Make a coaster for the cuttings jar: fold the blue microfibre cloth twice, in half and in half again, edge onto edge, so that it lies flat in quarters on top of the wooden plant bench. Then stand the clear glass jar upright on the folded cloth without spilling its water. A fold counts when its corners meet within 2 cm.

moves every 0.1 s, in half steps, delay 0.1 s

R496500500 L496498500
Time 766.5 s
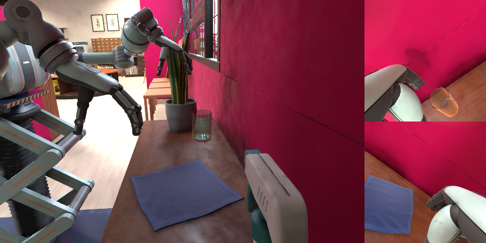C518 R462538360499600500600501506096t515488623i521606624m504606625r487607622e373520314 L492522475500600500400500494096t515512623i521394624m504394625r487393622e426508537

Rm500498500 L497498499
Ri498500500m500481499r500489501 L497498499
Ri496500500m500456485r500458494
Ri495500500m502444462r502436467
Rm502457456r503448447
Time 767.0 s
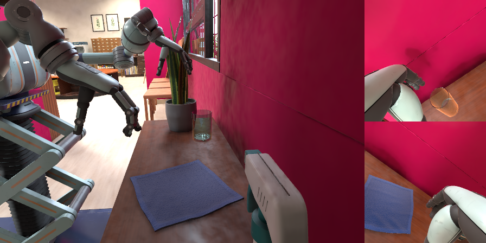C518 R462538360499600500600501506087t515488623i518605624m504574618r487579621e373520314 L492522475500600500400500494096t515512623i521394624m504394625r487393622e426508537

Ri498500500m502481467r502476456
Rr501496478
Rm500499493r500499493
Ri499500500m500500496r500500495
R507506500500502500500t500503501i499496501
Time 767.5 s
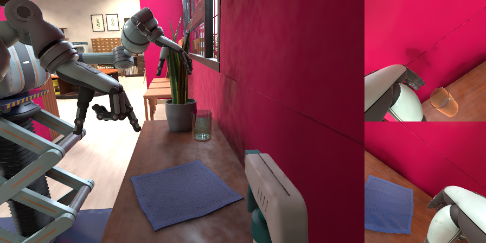C518 R462538360499600500600501506072t515488623i515605624m506544576r490540568e373520314 L492522475500600500400500494096t515512623i521394624m504394625r487393622e426508537

R526518505500506500500t500507501i500493501
R549532513501510497500t500510501i500490501r500500499
R567544519501514497500t500511500i500490500
R575550521499518498500t500510500i500490500
R580552522499518498500t500511500i500490500
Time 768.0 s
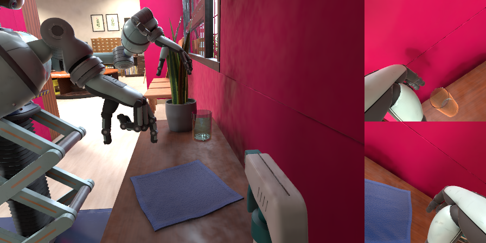C518 R474546363499600500600501497054t515499624i515593625m506544575r490540566e383528319 L492522475500600500400500494096t515512623i521394624m504394625r487393622e426508537

R582552524499518498500t500511500i500489500
R582552524500518496500t500512500i500489500e572544571
R583554523500518496500t500511500i500489500e569538573
R582554521498518497500t500510500i500493500e568528576
R580552522498518497500t500508500i500495500e565520578
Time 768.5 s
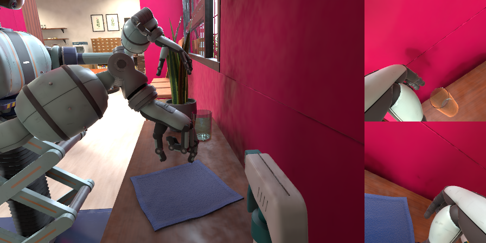C518 R498561369500600500598500481030t515516624i515576625m506544575r490540566e401539335 L492522475500600500400500494096t515512623i521394624m504394625r487393622e426508537

R582552524501516497500t500502500i500496500e564510581
R579552523501516497500t500502500e563490572
R575550521500516496500t500502500i500496500m500500499e562474565
R562540514500514496500t501514497i501486497m500500497r500500498e554474563
R545526508498512497500t500501500i500499500m501500500r501500500e543476556
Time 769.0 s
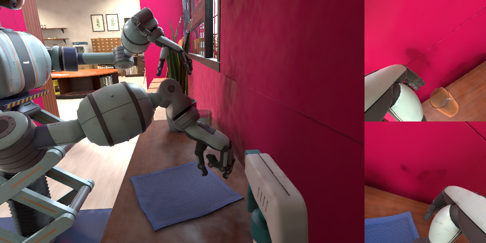C518 R520575376501600499594498466021t515522624i515571625m506544574r490540566e416539351 L492522475500600500400500494096t515512623i521394624m504394625r487393622e426508537

R524514505m500500501r500500501e529484541
Rr500500501e517494525
hold
hold
hold
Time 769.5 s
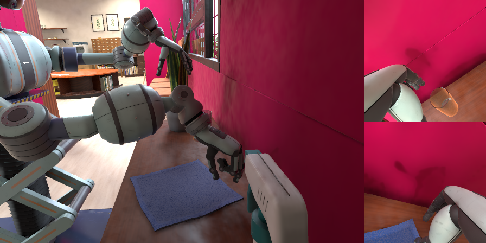C518 R525578377502600498593497463020t515522624i516571625m506544574r490540566e421535357 L492522475500600500400500494096t515512623i521394624m504394625r487393622e426508537

hold
hold
hold
hold
R501516506
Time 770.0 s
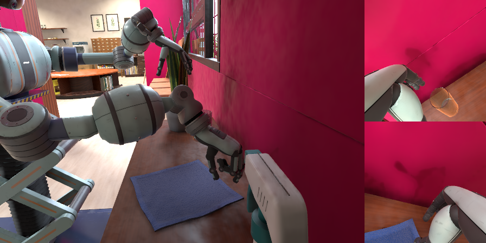C518 R525578377503600498593497463020t515522624i516571625m506544574r490540566e421535357 L492522475500600500400500494096t515512623i521394624m504394625r487393622e426508537

R507536512
R508544514
R504538511e517498536
R500532504e515494529
R498522501502500499500e512502528
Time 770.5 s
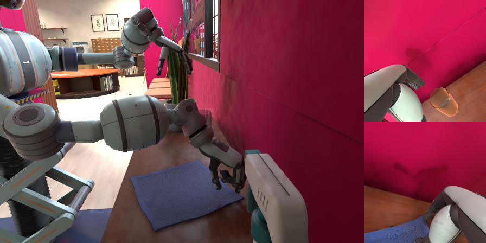C518 R527587380502600498593497463020t515522624i516571625m506544574r490540566e422537361 L492522475500600500400500494096t515512623i521394624m504394625r487393622e426508537

R496514500e509506527
hold
hold
hold
R496500500t500502500i500499500
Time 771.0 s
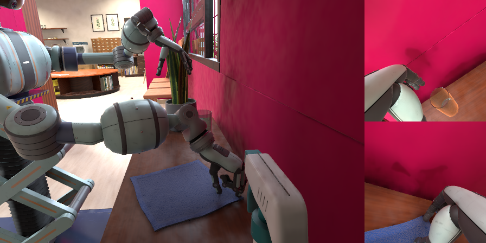C518 R527590379502600499593497463020t515522624i516571625m506544574r490540566e422537361 L492522475500600500400500494096t515512623i521394624m504394625r487393622e426508537

Rt500505500i500496500
hold
R496500500t500505500i499496500
Rt500504500i499496500
Rt500504500i500495500
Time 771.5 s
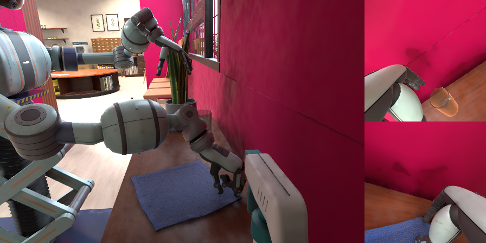C518 R527590380502600499593497463014t515526624i515567625m506544574r490540566e422537361 L492522475500600500400500494096t515512623i521394624m504394625r487393622e426508537

Rt500505500i500495500
Rt500505500i500495500
Rt500505500i500495500
Rt500505500i501494500
Rt500505500i501494500
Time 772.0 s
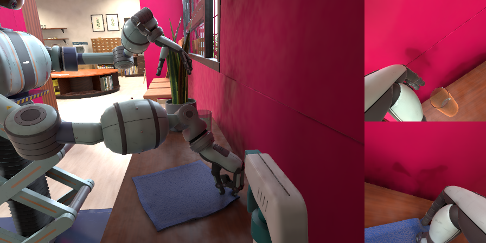C518 R527590380502600499593497463004t515532625i516559626m506544574r490540566e422537361 L492522475500600500400500494096t515512623i521394624m504394625r487393622e426508537

Rt500506500i501494500
Rt500506500i500494500
Rt501506499i501494499
Rt500507499i501493498
Rt500509499i501493498
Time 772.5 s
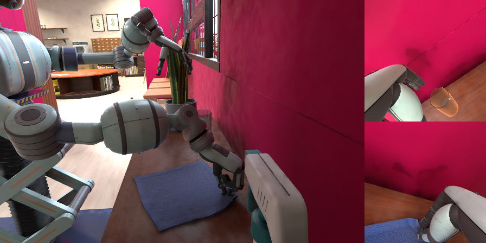C518 R527590380502600499593497463000t515536625i516554626m506544574r490540566e422537361 L492522475500600500400500494096t515512623i521394624m504394625r487393622e426508537

Rt501509497i501492497m500500499r500500499
Rt502516495i503485495m500500497r500500497
Rt502521491i504478491
Rm500500497r500500497
Rm500500497r500500497
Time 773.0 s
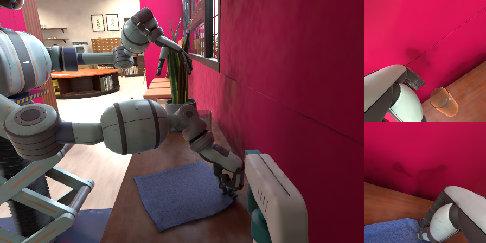C518 R527590380502600499593497463000t515537625i517553626m506544572r490540563e422537361 L492522475500600500400500494096t515512623i521394624m504394625r487393622e426508537

Rm500500497
Rm500500497r500500497
R496498500t502522492m500500497r500501497
R491482505m500500497
R488466514m500500497r500501497
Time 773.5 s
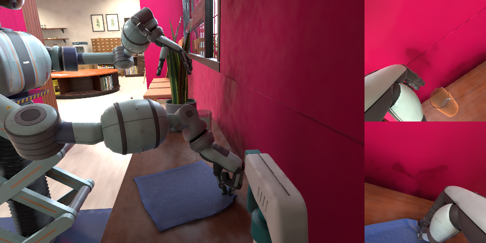C518 R527590380502600499593497462000t515537625i517553626m506544567r490541559e422537361 L492522475500600500400500494096t515512623i521394624m504394625r487393622e426508537

R485456525m500500497
R479456536r500501498
R471460550m500501498
R465466563r500501499
R463474571r500501499
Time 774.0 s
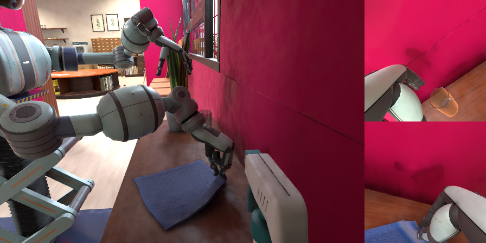C518 R522579390503600499593497463000t515537625i517553626m506544563r490542556e422535359 L492522475500600500400500494096t515512623i521394624m504394625r487393622e426508537

R461482572500502500500
R464494565502512499500e518490531
R469502558503520498500e521482532
R476502542502520496500e520488534
R482504529502514499500e514496531
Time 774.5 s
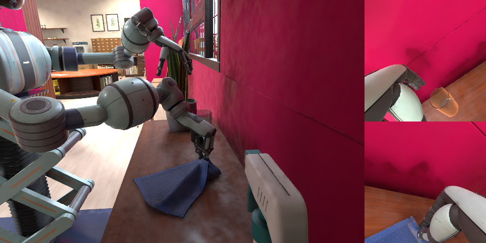C518 R513577407504600500588496453000t514537625i517553626m506545563r490543555e424533362 L492522475500600500400500494096t515512623i521394624m504394625r487393622e426508537

R489502513e512496523
hold
R497496499500500500500
hold
hold
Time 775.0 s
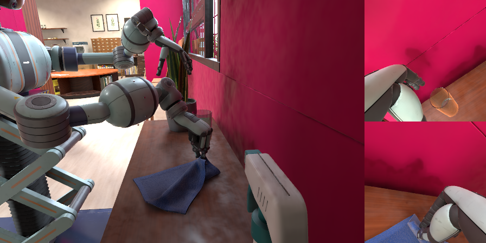C518 R511578410504600500586496449000t514537625i517553626m506545563r490543555e425532364 L492522475500600500400500494096t515512623i521394624m504394625r487393622e426508537

hold
hold
R501502513502508499500e515494533
R505504525502518499500e521486548
R502502522502526496500e523484551
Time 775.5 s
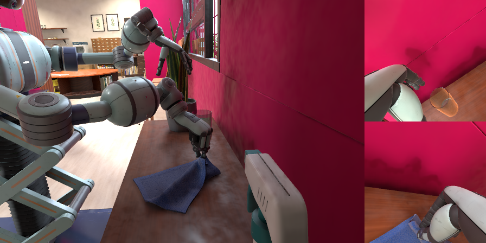C518 R512579412505600500583496444000t514537625i517553626m506545563r490543555e427530367 L492522475500600500400500494096t515512623i521394624m504394625r487393622e426508537

R497500511502532496500e517486544
R494500506504534495500e520484546
R491502508504536495500e519484547
R491500508502536496500e515486549
R491500508502534496500e514492552
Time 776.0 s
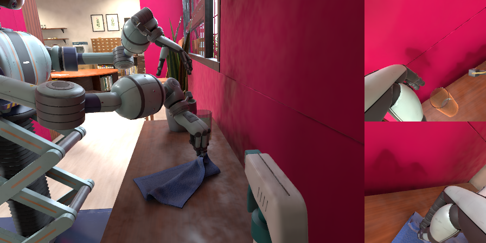C518 R512579415509600501563496422000t514537625i517553626m506545563r490543555e430526373 L492522475500600500400500494096t515512623i521394624m504394625r487393622e426508537

R491502508504536495500e516488554
R490504506504536495500e513490553
R491502508502536496500
R489506509502536496500
R486514511505534497500e504510558
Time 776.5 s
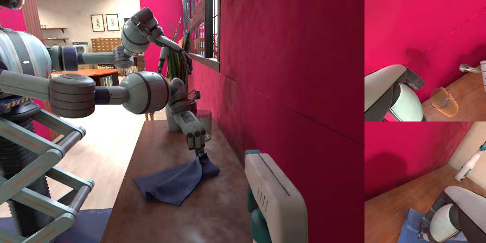C518 R510580417513599500533496406000t513538625i517553626m506545563r490543555e433523383 L492522475500600500400500494096t515512623i521394624m504394625r487393622e426508537

R485518514505534497500e504504562
R486516515502534496500e501506569
R485516514502532496500
R485514509502526496500
R489508504501518497500
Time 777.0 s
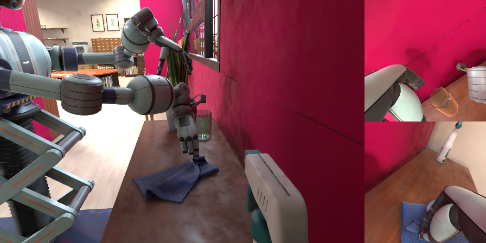C518 R508586420516599499502499400000t513538625i517553626m506545563r490543555e434525394 L492522475500600500400500494096t515512623i521394624m504394625r487393622e426508537

R492502502
hold
hold
hold
hold
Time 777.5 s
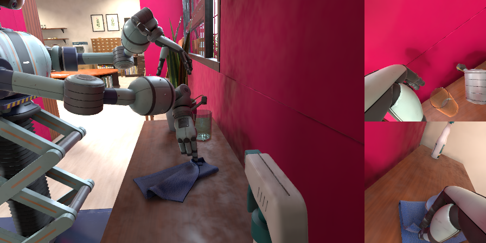C518 R507586421517599498496499400000t513538625i517553626m506545563r490543555e434525397 L492522475500600500400500494096t515512623i521394624m504394625r487393622e426508537

hold
R496496498
hold
hold
hold
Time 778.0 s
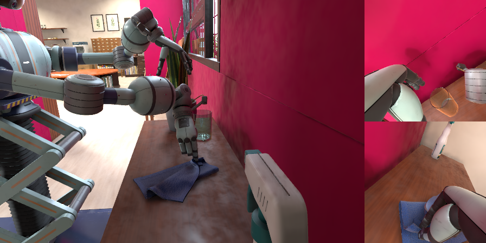C518 R508586421517599498496499400000t513538625i517553626m506545563r490543555e434525397 L492522475500600500400500494096t515512623i521394624m504394625r487393622e426508537

Rt504518493i503483493m500500501r500500501
R496496500t503506497i501496498m500499505r500498505
R496494500t503492499i499512500m500499509r500500507
R495494499t503487500i499517500m500501508r500498508
R493494497t503486500i498519499m500500503r500498507
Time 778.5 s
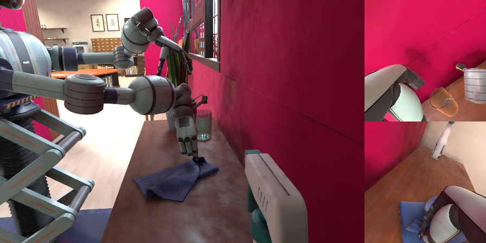C518 R508586421517599498497499400000t514535624i516557626m506544569r490542561e434525397 L492522475500600500400500494096t515512623i521394624m504394625r487393622e426508537

R493490500t500491500i499510499m500500502r500498504
R492478507t500497500i500503500
R492466510i500499500m500500502
R489458504503498501500m500500502
R486460492504494502500
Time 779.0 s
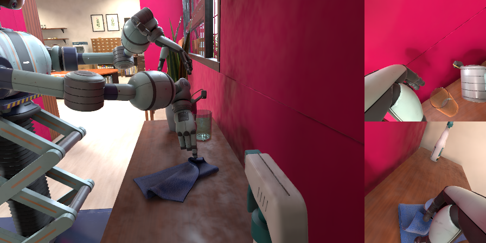C518 R507581423517599499497499400019t515524624i515570625m506544573r490540566e434523397 L492522475500600500400500494096t515512623i521394624m504394625r487393622e426508537

R483472464503486505500e501480455
R477488434503476510500e495484421
R472498417507472512500e487492403
R470500411507470512500e480496403
R468500407507470512500e472500405
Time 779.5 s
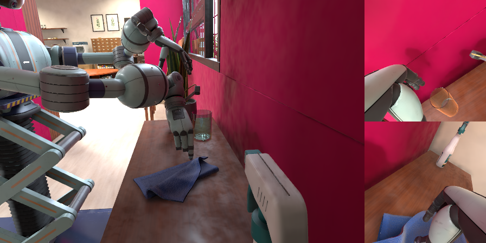C518 R502576408510599506515504401018t515524624i515570625m506544574r490540566e433518376 L492522475500600500400500494096t515512623i521394624m504394625r487393622e426508537

R469502409505470513500
R471502412505470513500
R474500420507472512500
R479500441505480509500
R485498460503488505500
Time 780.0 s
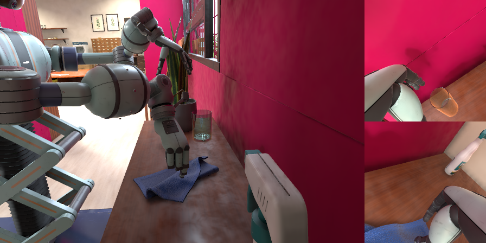C518 R494577384495599512542513410018t515524624i515570625m506544574r490540566e420516347 L492522475500600500400500494096t515512623i521394624m504394625r487393622e426508537

R492500482502494503500
hold
R497498499
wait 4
R496498500
hold
